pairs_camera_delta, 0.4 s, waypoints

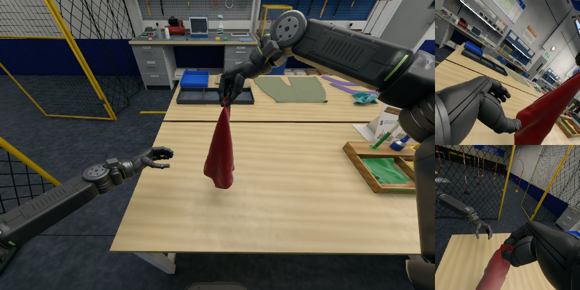R 25 -114 436, -24 89 39, -83 -40 39, 0, tips 12 38 102, 17 46 105, 3 47 104, -10 42 102, -23 44 92. L -172 48 557, 98 15 15, 0 71 -70, 44, tips 12 -11 104, 17 -67 105, 3 -67 105, -11 -68 102, -23 -69 91. Base. Head 0 45. Camera 637, 0 -71 -71

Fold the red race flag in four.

R: position x=-2 y=+1 z=+1 rotation rx=+0.4 ry=-11.1 rz=-12.0 thumb thumb_x=+2 thumb_y=+5 thumb_z=-2 index index_x=+0 index_y=-5 index_z=-1 middle middle_x=+0 middle_y=-1 middle_z=-1 ring ring_x=+0 ring_y=+0 ring_z=+0 little little_x=+0 little_y=+0 little_z=+0 | L: position x=+0 y=+0 z=+0 grip=-1 thumb thumb_x=+0 thumb_y=+0 thumb_z=+0 index index_x=+0 index_y=+0 index_z=+0 middle middle_x=+0 middle_y=+0 middle_z=+0 ring ring_x=+0 ring_y=+0 ring_z=+0 little little_x=+0 little_y=+0 little_z=+0 | base forward=+0 left=+0 turn_left=+0.0
